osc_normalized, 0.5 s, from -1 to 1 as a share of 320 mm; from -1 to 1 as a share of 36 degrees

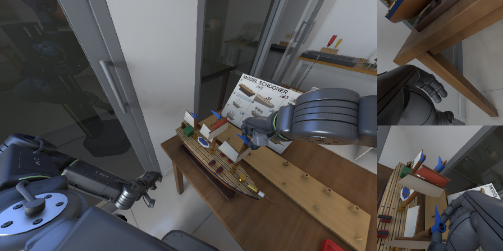R 415 -50 1019, 2 -1 -100, 87 48 1, 4, tips 14 26 90, 15 48 92, 5 37 56, -8 35 50, -18 34 46. L 305 262 682, 9 0 -100, -100 0 -9, 21, tips 13 -23 105, 19 -57 105, 5 -56 105, -8 -34 55, -18 -32 50. Base. Camera 129 30 1316, 67 26 -69, 35 -94 0

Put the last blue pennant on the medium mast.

[0.002, 0.000, -0.023, 0.000, 0.000, 0.000, 0.98, 0.000, 0.000, 0.000, 0.000, 0.000, 0.000, 0.000, 0.000, 0.000, 0.000, 0.000, 0.000, 0.000, 0.000, 0.000, 0.000, 0.000, 0.000, 0.000, 0.000, 0.000, 0.48, 0.000, 0.000, 0.000, 0.000, 0.000, 0.000, 0.000, 0.000, 0.000, 0.000, 0.000, 0.000, 0.000, 0.000, 0.000, 0.000, 0.000, 0.000]
